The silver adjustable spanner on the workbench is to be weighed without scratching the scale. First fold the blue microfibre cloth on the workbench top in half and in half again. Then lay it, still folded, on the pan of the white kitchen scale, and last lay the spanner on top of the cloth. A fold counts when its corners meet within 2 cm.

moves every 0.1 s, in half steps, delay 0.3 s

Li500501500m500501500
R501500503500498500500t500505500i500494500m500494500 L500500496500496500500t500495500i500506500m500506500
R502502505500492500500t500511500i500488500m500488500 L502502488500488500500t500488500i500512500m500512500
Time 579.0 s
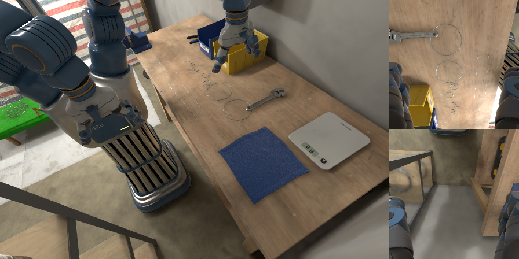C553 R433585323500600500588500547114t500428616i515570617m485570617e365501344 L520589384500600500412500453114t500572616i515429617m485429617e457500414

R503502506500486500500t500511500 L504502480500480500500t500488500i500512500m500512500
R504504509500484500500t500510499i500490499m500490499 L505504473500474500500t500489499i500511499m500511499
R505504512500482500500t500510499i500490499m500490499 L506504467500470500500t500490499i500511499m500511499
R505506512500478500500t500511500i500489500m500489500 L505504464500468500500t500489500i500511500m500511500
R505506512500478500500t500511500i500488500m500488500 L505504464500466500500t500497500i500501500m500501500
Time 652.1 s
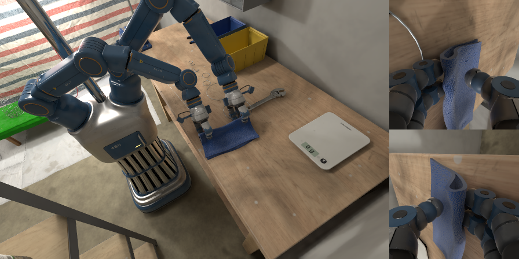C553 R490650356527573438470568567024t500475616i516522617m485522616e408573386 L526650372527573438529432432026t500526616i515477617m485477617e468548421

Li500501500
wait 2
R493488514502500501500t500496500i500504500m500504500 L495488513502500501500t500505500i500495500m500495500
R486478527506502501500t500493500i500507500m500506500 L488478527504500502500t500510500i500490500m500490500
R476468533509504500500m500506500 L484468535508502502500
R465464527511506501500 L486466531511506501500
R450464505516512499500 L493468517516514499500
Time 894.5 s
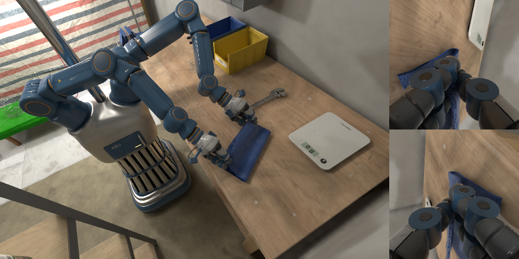C553 R506647324571553453456585529000t500494617i521503617m483508620e412587393 L535647364571552453544415472000t500505616i519498617m480493619e482583457

R500506504
L499502502502500501500
hold
hold
Li498505497
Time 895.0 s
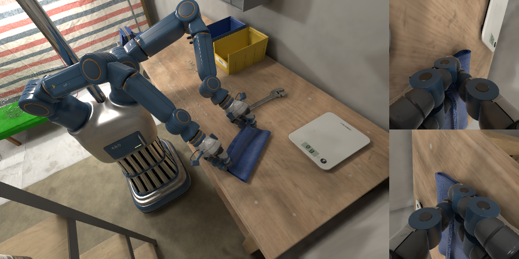C553 R505651324568558455451581532000t500494617i521503617m483508620e410581383 L534650364568558455548418469000t500505616i519498617m480493619e483582455

R501498498t500513491i495494496m502488493 L501498498t500491493i498502498m504508496
Rt500499498i495504500m502498497 Lt500501498i498494501m504499499
R501494498t500488499i495515501m502508498 L503496499t500513501i498487501m504489499
R503494499t500484500i494516501m502511499 L504492497t500516500i498482501m504488499
R505492498t500482500i494518501m503511497 L504492497t500517501i498484501m505485498
R504492497t500488500i497512500m502513500 L504494497t500511499i498488501
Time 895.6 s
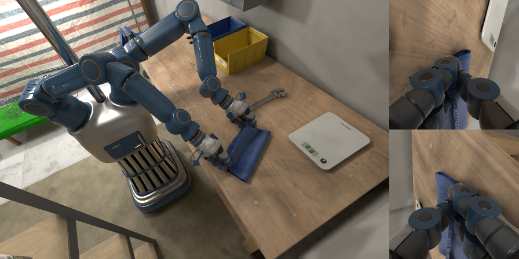C553 R506650324568558455451581532000t500494616i521504617m482509620e410580381 L534650364568558455548418468000t500506616i518497617m480493619e483581454

Rt500495500i499506500m501507500 L503494499t500505500m501494500
R503496499t500499500i500503500
Rt500501500 L500498500
R500498500
Rm500499500
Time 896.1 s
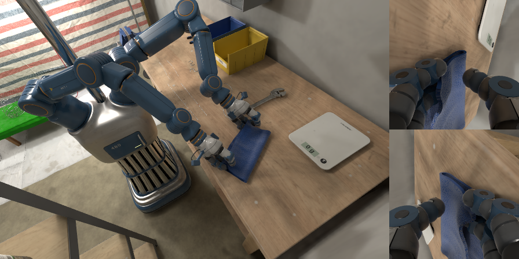C553 R507649324568558455451581532021t500477616i515520617m485521617e409578376 L535649363568558455548418468019t500522616i516481617m485479617e482580454

hold
hold
hold
hold
Re495494479
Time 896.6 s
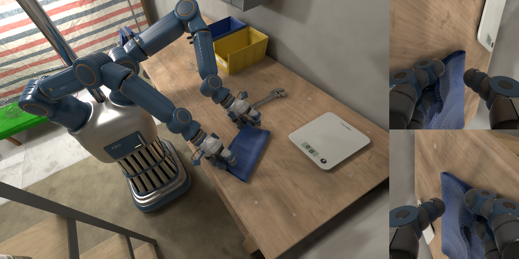C553 R507649324568558455451581532020t500478616i515521617m485520618e409578376 L535649363568558455548418468021t500523616i515480618m485479617e482580454

hold
Re492492469
R495498502e490488468 L497498505t500503500i500496500m500497500
R481494501e490478485 L490496515t500509500i500490500m500491500
R469494504e487468500 L482492526t500514500i500485500m500486500
R462492507 L481490533t500517500i500483500m500482500
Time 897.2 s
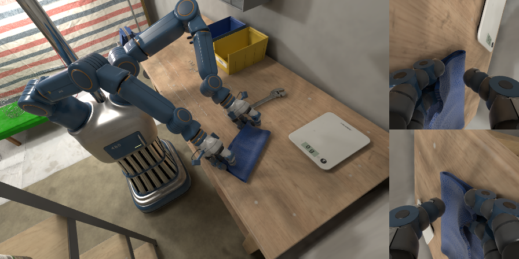C553 R506649324568558455451581532020t500478616i515521617m485520618e407576370 L535649364568558455548418468021t500523616i515479618m485479617e482580454

R461490506499500502500 L479490532501498503500t500515500i500485500m500483500
R460484499498498504500 L479486523501494512500t500510499m500485499
R462476496497494505500 L482482518502490517500m500487499
R464472490495494506500 L486478509501486523500
R470472489494492508500 L489474499501482528500t500501500i500498500m500499500
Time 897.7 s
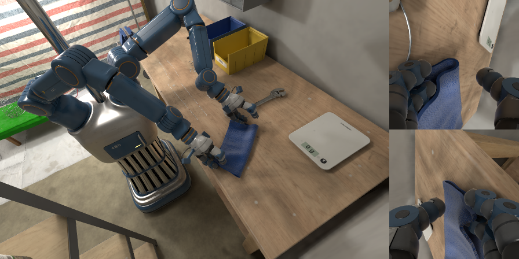C553 R497646325568558455450581531020t500478616i515521617m485520618e402566367 L530646371567560457552420469058t500541616i515461618m485461617e477574459

R473470488493492510500 L492472494503480529500m500503501
R473468486493492510500 L492472494503480529500e483452464
R472470490494492508500 L492474494501480528500e488468471
R469472490493492510500 L493476492499478527500m500502500
R466472491494490511500 L493478487499476527500
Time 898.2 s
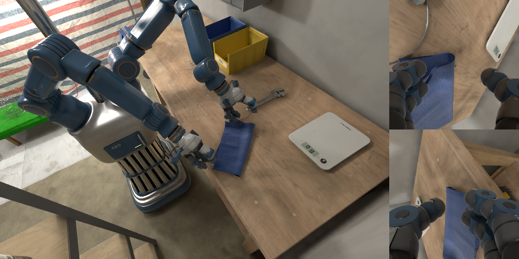C553 R488638322567561457443579522020t500478616i515521617m485520618e395556366 L527639371556576468574436478064t500544616i515458618m485456617e472558450

R463472494494490511500 L492482485500476525500
R457476496493488512500 L493486483501476523500
R454480501494488515500 L494488481500474522500
R452482504494486515500 L496492478499470520500
R449482507494486515500 L498494474499468515500
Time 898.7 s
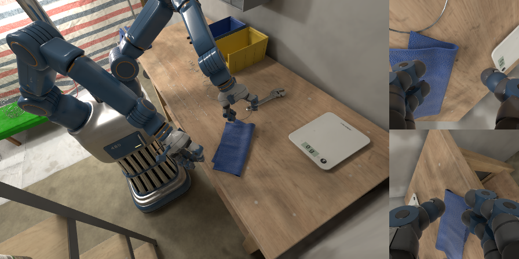C553 R479631320565564459434574511020t500478616i515521617m485520618e388548367 L526634367543588479590456497063t500544616i515458618m485458617e473556444

R445484505496486516500 L498496470499470515500
R446486508496486516500 L497496471499470515500
R446486508495484518500i500499500 L499496472501468516500
R446484508495484518500 L499498472500468513500
R446484508496486516500 L499498472500470513500
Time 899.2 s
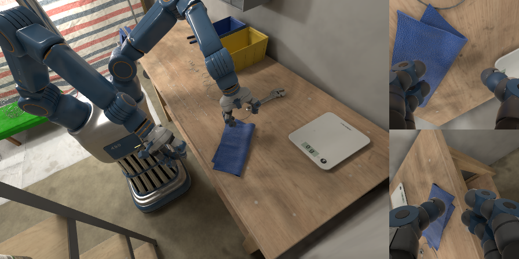C553 R465626321560572464423564498020t500478616i515521617m485520618e379539372 L525632360532594489593471524063t500544616i515458618m485458617e478560435

R446486508496486516500 L499496472499470515500
R446486508495484518500 L499496472499468515500
R446484508495484518500 L500496470500468513500
R446484508496486516500 L498498470500470513500e512528461
R447484506494486515500 L497498471499470515500
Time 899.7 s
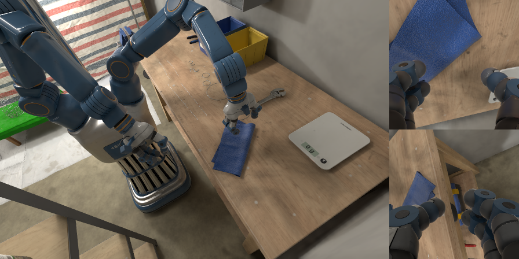C553 R450622323553579469415551483019t500478616i515520617m485520618e371533378 L525631352520598496585485551063t500544616i515458618m485458617e481566423

R446486508493486517500 L499496472499470515500
R448486509495486518500 L501496473500470513500
R453486507496486516500 L498498474498472512500
R459488505497488514500 L499498477499476511500
R468492506497492510500 L499498484500482509500
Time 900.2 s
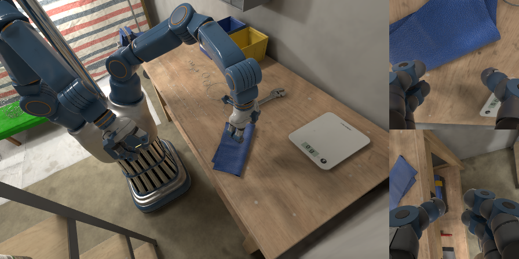C553 R435618325545585472412536469019t500478616i515520617m485520618e363529383 L525631344507600500568495573063t500544616i515458618m485458617e483572412

R480494503497494505500 L498498490499488506500
R490496502 L500498496499494502500
hold
R500500500
hold
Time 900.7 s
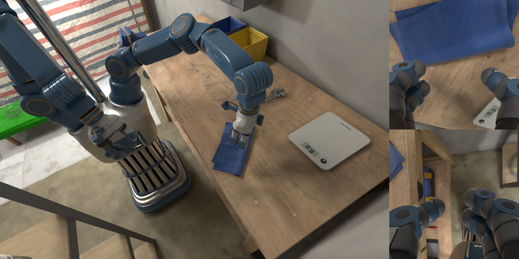C553 R428616326540588473412529462019t500478616i515520617m485520617e358527385 L524630340500600499556501583063t500544616i515458618m485458617e483576406

hold
L495506504500506500500
L490514506500512500500
L486520509500520500500
L483524511499524502500
L480528512499528502500
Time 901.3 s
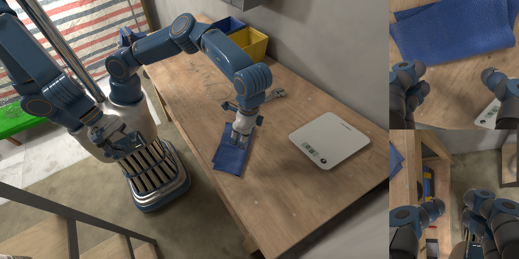C553 R428616326540588473412529462019t500478616i515520617m485520618e358527385 L523632341500600500560500580063t500544616i515458618m485458617e484576407

L479532514499530502500
L479532514499530502500
L481532510499528502500
L484536509500520500500
L488538505500514500500
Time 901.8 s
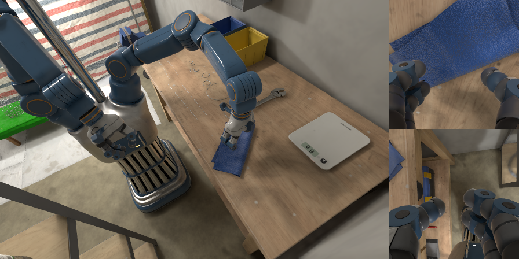C553 R428616326540588473412529462019t500478616i515520617m485520618e358527385 L518640344499600499578502562063t500544616i515458618m485458617e485576413

L495536504500508500500
L499530502
L499516502
hold
hold
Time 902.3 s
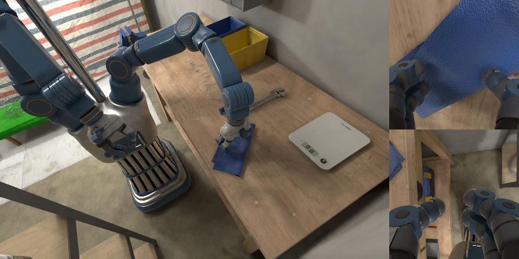C553 R428616326540588473412529462019t500478616i515520617m485520617e358527385 L516650345498600499585502552063t500544616i515458618m485458617e487580415

hold
L500500500
L500506500
L500510500
L500508500
L498506499
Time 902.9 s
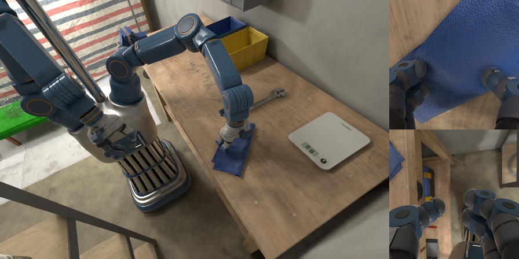C553 R428616326540588473412529462019t500478616i515520617m485520618e358527385 L516651345499600499585502552063t500544616i515458618m485458617e487580415

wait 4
L500502500
hold
L500504500i499499499
hold
hold
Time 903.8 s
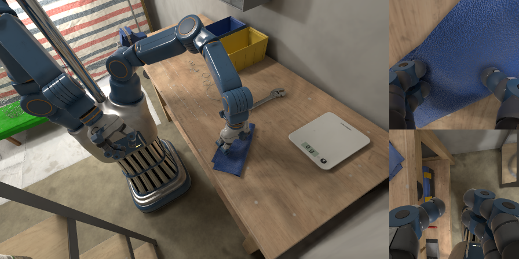C553 R428616326540588473412529462019t500478616i515520617m485520618e358527385 L516653345499600499585502552063t500544616i515458618m485458617e487581415

hold
Lt500499500
hold
L500504500
Li500500501
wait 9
L500504500
hold
hold
hold
Lm499500500
hold
hold
L497504501499496502500
L494504499499490502500
L489504499500484500500
L486504497500480500500m500500501
L486502497500478500500
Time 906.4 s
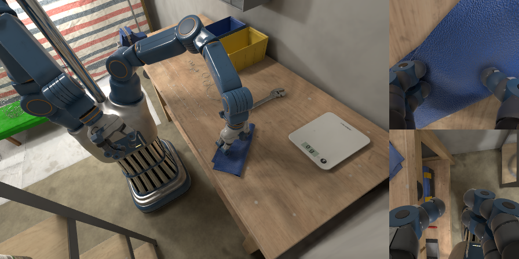C553 R428616326540588473412529462019t500478616i515520617m485520618e358527385 L516653345498600499584502554063t500544616i515458617m484458617e487581415

L485504499500476500500
L483504498499472502500
L481504497499470502500m500499500
L480504496500470500500
L480504496502468501500i501499500
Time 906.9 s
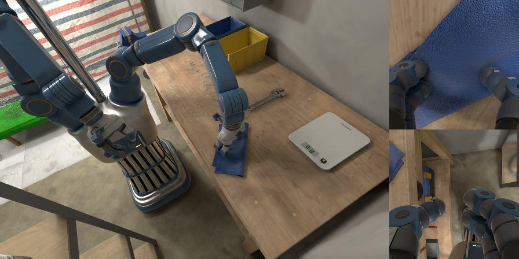C553 R428616326540588473412529462019t500478616i515520617m485520618e358527385 L512653344499600499572502570062t500543616i515458617m484459618e486578415

L480504496501466503500
L480504496499466502500
L480504496500466500500
L479504498500466500500
L479504498500468500500i500498500
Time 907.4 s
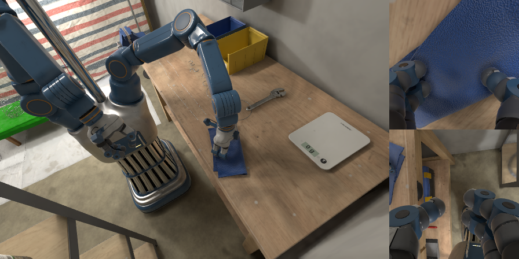C553 R428616326540588473412529462019t500478616i515520617m485520617e358527385 L507653343499600498548502588062t500543616i515458617m484458618e485575414

L480504496499468502500m501498500
L480504496499470502500t500500499m501498499
L481504497500472500500
L483504498500474500500
L486504497499476502500
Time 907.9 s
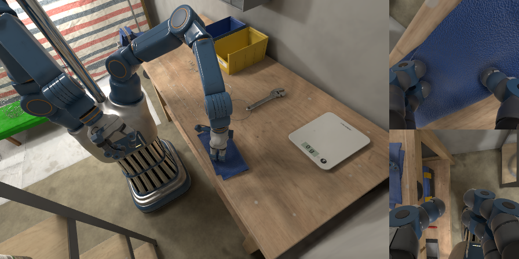C553 R428616326540588473412529462019t500478616i515520617m485520618e358527385 L502653342500600498520502598063t500543616i515458617m485458618e483571413

L486504497499478502500t500500501
L488504498500482500500t500501501
L491504500500486500500m500500501
Lm500501501
Li499500500
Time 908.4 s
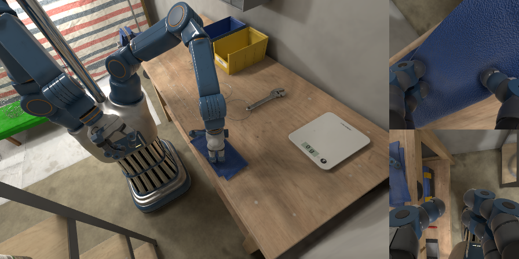C553 R428616326540588473412529462019t500478616i515520617m485520618e358527385 L498653341500600498498502600063t500543615i515457617m485457617e480566410

hold
Lm500501500
R500500500499496502500t500494500i500506500m500506500 L500500500t500495501i500505500m500506500e492492494
R502500501499488502500t500492500i500508500m500508500e490498481 L499492502t500489500i500511500m500511500
R504502502497480501500m500508500 L499482502t500488500i500512500m500512500
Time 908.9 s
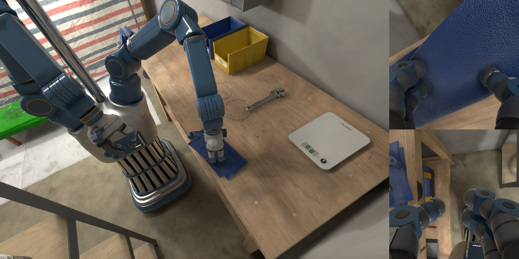C553 R428616326540588473412529462019t500478616i515520617m485520617e358527385 L497653341500600498494502600063t500543616i515457617m485457618e478563408

R504502502496472503500 L500472500t500488500i500512500m500512500
R504506505495466502500 L499470497500502500500t500493500i500507500m500507500
R507506504493466501500 L499472493500506500500t500495499i500504499m500504499
R507508504489466499500 L500478487502508501500t500498500i500502500m500503500
R509508505488464496500 L500484482502510501500m500501500
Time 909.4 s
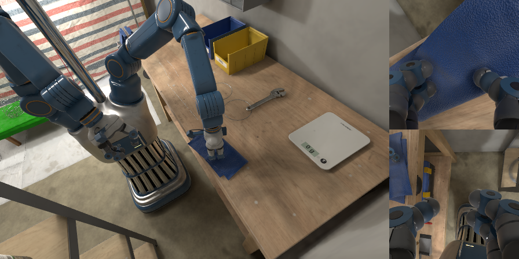C553 R428616327542588478420526447034t500471616i515527617m485528617e354526378 L497648341500600498494502600040t500532616i515469618m485469618e475560409

R508508506487466495500 L500492479500512500500t500496499i500504499m500504499
R508508506488468493500 L499496477500514500500t500498500i500502500m500502500
R510508507488466493500 L499496477501516498500t500498499m500502499
R511510506485466494500 L499496477501516498500t500495498i500504499m500505499
R511510506485468494500 L499496477500516500500t500500501i501500500m499500500
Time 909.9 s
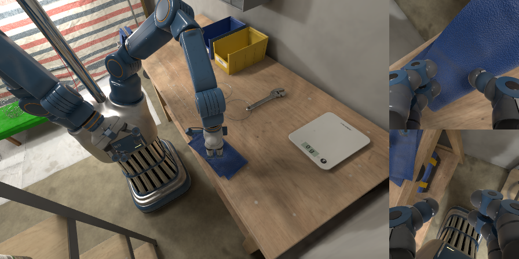C553 R431619328551585484442520421035t500470616i515528617m485529618e350526368 L497644336500600498503502600032t500528616i515472617m485473617e476561405

R510508507486468493500 L499496477500516500500t500497499i500503499m500503499
R510508507488466493500 L501496476500514500500t500501502i500501501m500500501
R509508505488466493500 L500498475502514501500t500498500i500502500m500502500
R511510506486466493500 L500496475502516501500t500501501i500500501m500500501
R511510506486468493500 L500496478500516500500
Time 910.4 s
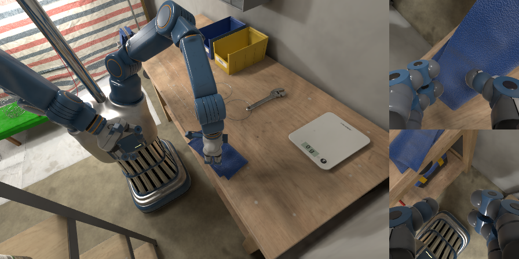C553 R434622330559580491470511405035t500470616i515528617m485529618e346529356 L497643330500600499518501598027t500525615i515475617m485475617e476565400

R511510506486468493500 L500496479501514498500
R510510507486468493500 L497498480501514498500t500501500
R511510506484468492500 L499500481500516500500
R511510506485468490500 L499498481500516500500
R512512507485468490500 L498500483500516500500
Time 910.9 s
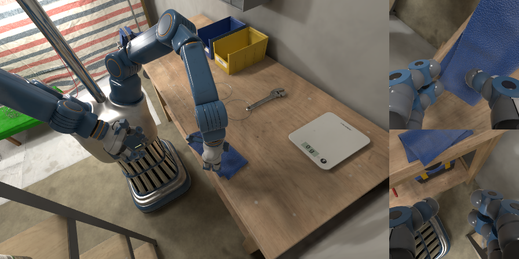C553 R437624331566575500502498400035t500470616i515528617m485529618e342535343 L497642323500600500532500595027t500525616i515475618m485476617e476568395

R511514506484470487500 L497500485500516500500
R512514507484470487500 L498500487500516500500
R512514507484470487500 L498502487500516500500
R512516507483470484500 L497502489500516500500
R511516506484472483500 L496502491500516500500
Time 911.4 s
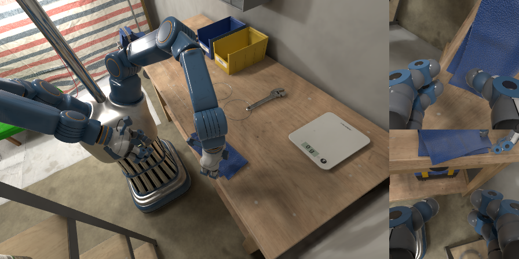C553 R440628333572569509530482406035t500470616i515528617m485529618e339544329 L497642319500600500546500589028t500526616i515475618m485476618e475571391

R512516504484472483500 L496502491500516500500
R512516507484472483500 L495504493500516500500
R512516507484472483500 L497504494500516500500
R512516504484472483500 L497502494500516500500
R512518504484472483500 L495502493500516500500
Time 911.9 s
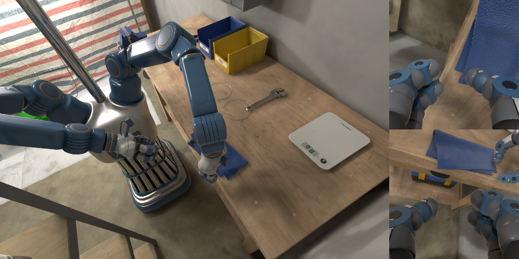C553 R443632334577560520550462422035t500470616i515528617m485529618e337559316 L496643316500600501559500581028t500526616i515475618m485476618e475573388

R513518505484474483500 L495504493500516500500
R512516507482474482500 L497504494500516500500
R512516507482474482500 L497504494498514499500
R512518507482474482500 L497504494498514499500
R514518507483474480500 L496504495500514500500
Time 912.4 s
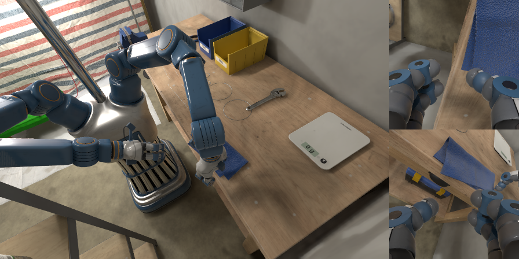C553 R447637335580551531559442444035t500470616i515528617m485529618e335576307 L495644314500600501571500571028t500526616i515475618m485476618e475575387

R515518506483476480500 L497506496500514500500
R515518506482478479500 L496508498500512500500
R516518508481478476500 L498508499500510500500
R518518509482480475500 L497508501500510500500
R517520507484480475500 L497508501500510500500
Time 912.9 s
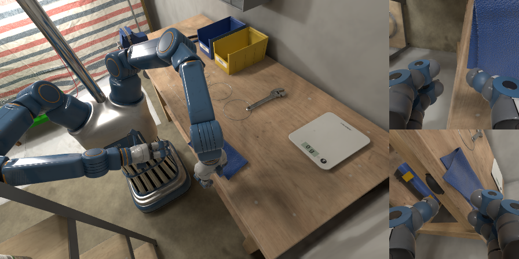C553 R451642336580543543557424469035t500470616i515528617m485529618e335595302 L494646312500600500579500561028t500526616i515475618m485476618e475576386

R516520508484482475500 L499508502500508500500
R518520509483482473500 L499508502500508500500
R518518509483482473500 L499508502500508500500
R517518507484484474500 L499510502500508500500
R517518507485484476500 L499510502500508500500
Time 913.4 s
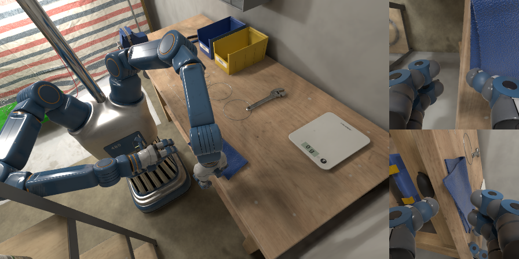C553 R455647338580532551541409493035t500470616i515528617m485529618e337617302 L493649312500600500584500553028t500526616i515475618m485476618e475578386

R514514507486486479500 L498506504500506500500
R511510506490490485500 L499504502500504500500
R505506503495494493500 L499502502
R501500503497498496500
R499500502
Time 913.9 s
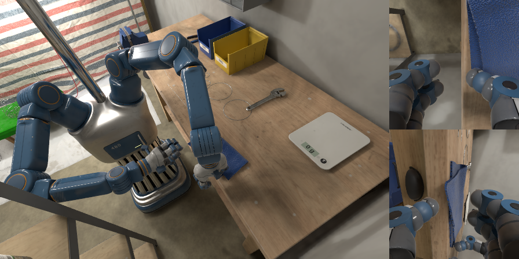C553 R460652340577522559519403512035t500470616i515528617m485529618e341634306 L493651313500600500588500548028t500526616i515475618m485476618e476579386

hold
hold
R509502505496500507500
R517504511491500513500 L501502503
R526508518485500519500 L503502504
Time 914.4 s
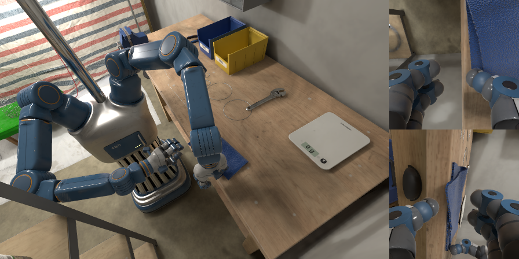C553 R460653340577522560517402514035t500470616i515528617m485529618e341635307 L493651313500600501588500547028t500526616i515475618m485476618e476579386

R531512523481500524500 L503502504
R534510525480500526500 L502502501
R533506524483500523500 L502502501
R532502521486500518500 L501502503
R529500522489500512500
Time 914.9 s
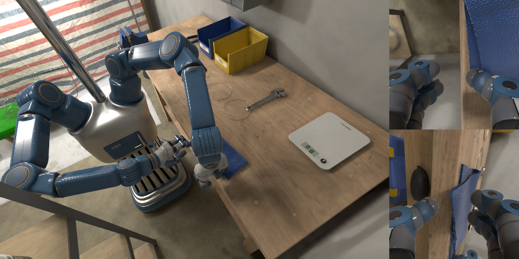C553 R468655345571543556534410527036t500470616i515528617m485529618e354616305 L494652313500600501588500547028t500526616i515475618m485476618e476579386

R524496519493500510500
R518490516494500508500 L500498500
R511482508
R504476505496500503500
R503472504
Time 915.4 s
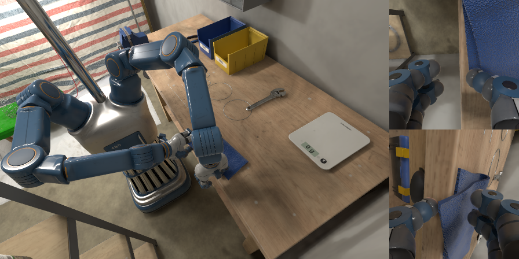C553 R475655351564556552545417535036t500470616i515528617m485529618e367603309 L494652313500600501588500547028t500526616i515475618m485476618e476579386

R504474505
R504478505
R504482505
R503490504
hold
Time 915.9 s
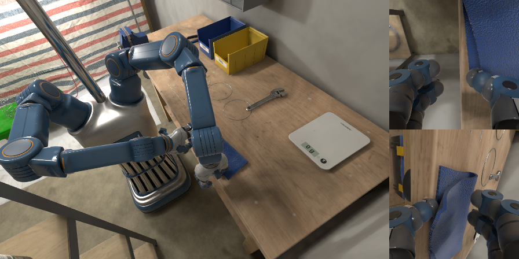C553 R476648352564558550546419536036t500470616i515528617m485529618e368597310 L494652313500600501588500547028t500526616i515475618m485476618e476579386

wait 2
L500502500
L500508500
L499512502
L499512502
hold
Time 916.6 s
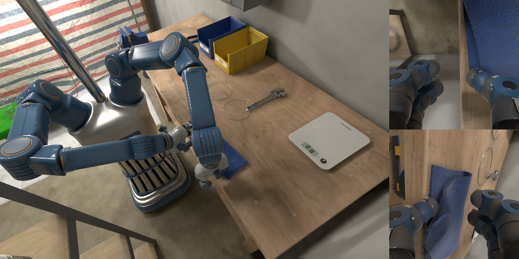C553 R477647352564558551546419536036t500470616i515528617m485529618e368596311 L494653313500600501588500547028t500526616i515475618m485476618e476579386

L498508499499500502500
L498506499t500501501
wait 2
R501500498498502504500t500505500i500495500m500495500 Lt500501501
R502502496496502507500
R502502496495500506500t500505500m500495500
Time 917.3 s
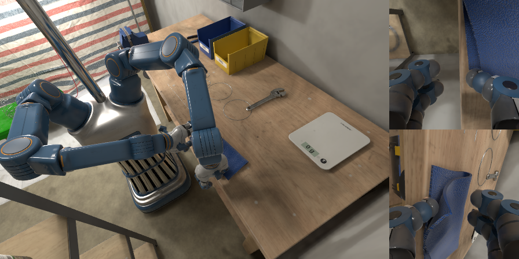C553 R477647352564558551546419536036t500470616i515528617m485529618e368596311 L494654313501600500588499547028t500526616i515475618m485476618e476580386

R501504498495500506500t500505500i500495500m500494500
R500504500495500506500t500505500i500495500m500494500
R499504497495500506500t500505500i500495500m500494500 Lt500501501
R499502497495500506500t500505500i500495500m500494500
R499502497496500507500t500505500i500495500m500494500
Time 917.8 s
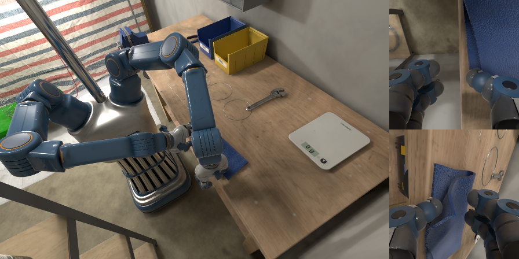C553 R477648352561563548550423539025t500476616i515523617m485523618e371592313 L494654313501600500588499547028t500526616i515475618m485476618e476580386

R499504497496500507500t500505500i500495500m500494500 Lt500502501
R501504498495500506500t500505500i500495500m500492502
R501502498t500505500i500493502m500492502
R499502497t500505500i500493502m500492500
R497502496t500506500i500492501m500492498
